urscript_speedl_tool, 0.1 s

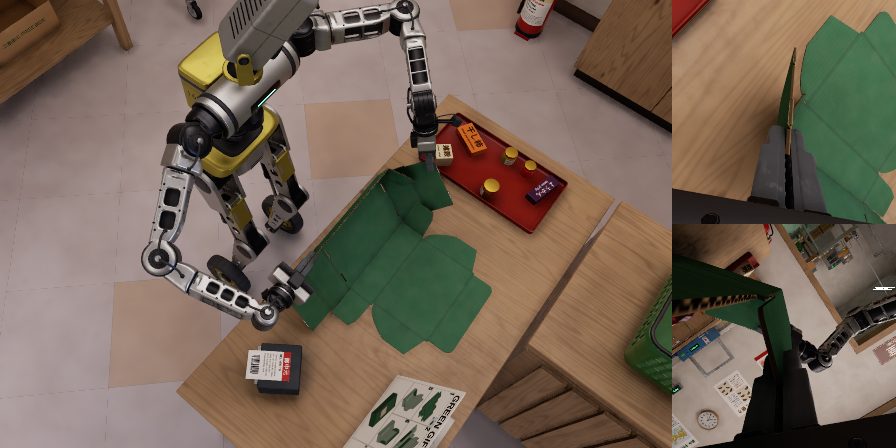R 7 1438 613, 54 12 83, -75 -37 55, 2. L 341 1431 904, 23 91 -35, -15 -32 -93, 2. Base. Camera 2448, 4 90 44, 100 -5 0

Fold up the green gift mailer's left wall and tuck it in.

speedl(in_tool([-0.006, -0.004, -0.001, -0.02, 0.00, 0.03]), a=5) # right
rq_move(254) # right
speedl(in_tool([0.005, 0.111, 0.003, 0.22, -0.04, 0.65]), a=5) # left
rq_move(255) # left
set_base([0.000, 0.000, 0.00])
